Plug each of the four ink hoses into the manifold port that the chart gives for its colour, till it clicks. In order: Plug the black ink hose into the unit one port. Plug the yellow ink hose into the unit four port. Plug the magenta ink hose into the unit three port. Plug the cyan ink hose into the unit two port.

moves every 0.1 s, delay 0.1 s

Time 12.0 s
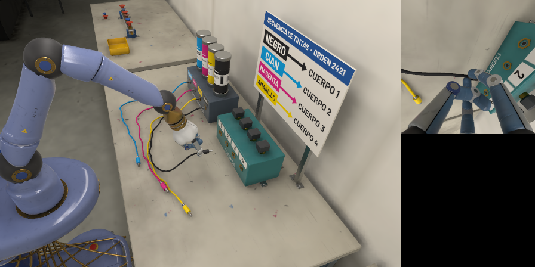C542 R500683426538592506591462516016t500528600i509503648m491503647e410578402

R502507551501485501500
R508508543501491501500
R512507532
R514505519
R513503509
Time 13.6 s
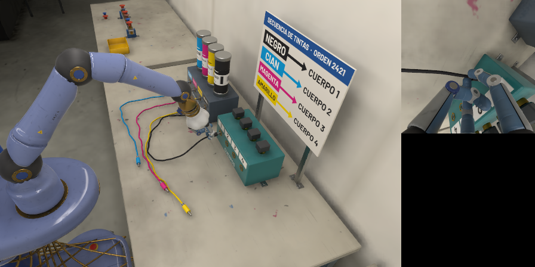C542 R511686450536592514587462531016t500528600i509502648m491503647e422589411

R502499503
R502499503
R505499503
R508499503
R510500503
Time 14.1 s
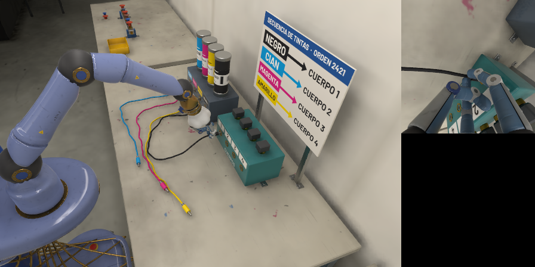C542 R512686451535593513587462531015t500528600i509501647m490501647e422590412

R511500504
R511500504
R511499504
R511499503
R509499503
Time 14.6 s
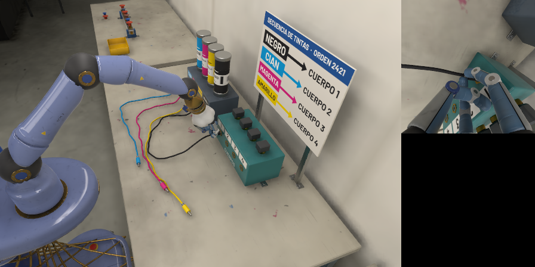C542 R516686453535593513587463531017t500528600i509495645m491495645e426593413

hold
hold
R500500500
R496500498
R493500497
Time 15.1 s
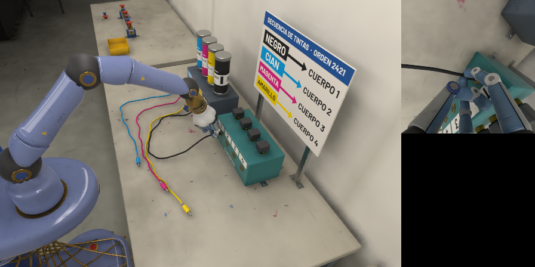C542 R516686452535593513587462531016t500528599i509497646m491497646e425593412

R493500497
hold
hold
hold
hold
Rt500500502i507504500m493504500
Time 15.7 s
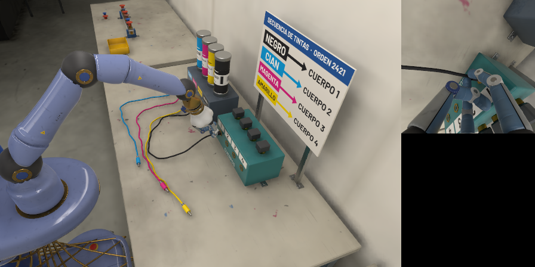C542 R514686452536592514587462531015t500528600i509502647m491502647e424591412

Rt500499500
R499499500t500499499
Ri507504499m494504499
Ri505505500m494505500
hold
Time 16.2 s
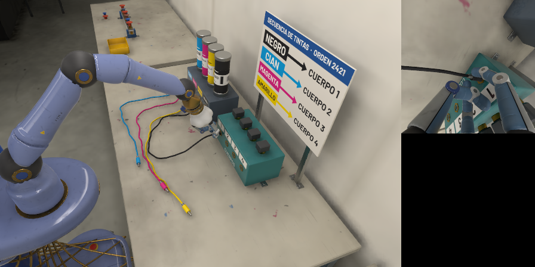C542 R514686452536592514587462531028t500527599i518508647m482508646e423591412

Rt500501501m498503500
hold
Rt500501502i500501500m500501500
Rt500500502
Rt500500502
hold
R500499499
R499493498
R497486496
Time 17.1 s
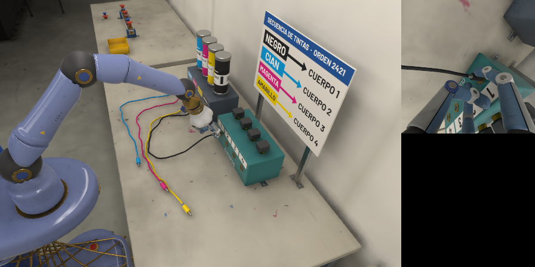C542 R514685451536592514587462531033t500528603i519511647m480511647e423591412

R493480486500501500500
R489477474500504500500
R484480458500513500500
R481487447500523500500
R480494445500530500500
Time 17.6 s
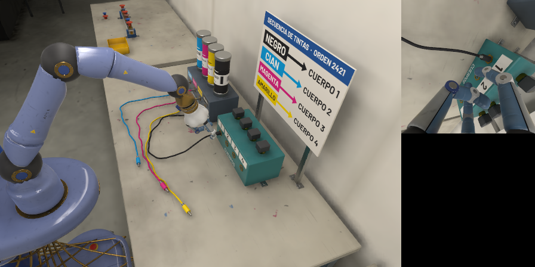C542 R507676435538592508591461515033t500528602i520511647m480511647e413581405

R481498450500534500500
R482502456499535500500
R483504459499536500500
R483506458499536500500
R483507455499536500500
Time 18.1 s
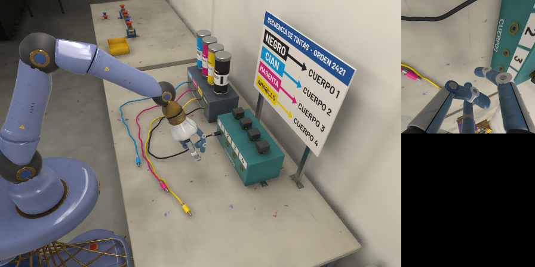C542 R499676413537592487585461465033t500528603i520511647m480511647e405578407

R482508451499534500500
R480509448498531501500
R481511452498524501500
R484514461499516500500
R489515473499508500500
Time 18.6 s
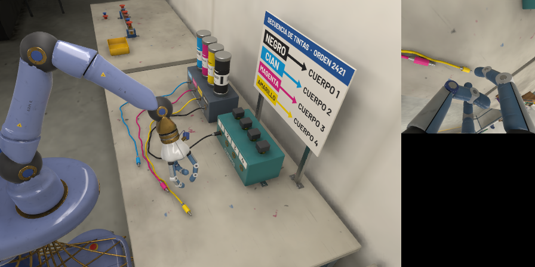C542 R488682386525592469556461427033t500528603i520511647m480511647e405578409

R493514483
R496511493
R498507498500500500500
R500503500
hold
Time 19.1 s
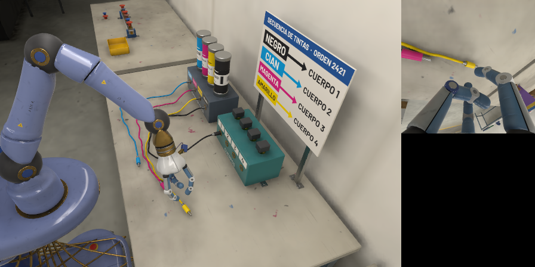C542 R486687381524592468554460426033t500528602i519511647m480511647e407579410

hold
R500500500
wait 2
R500509500
R500519500
R500524500
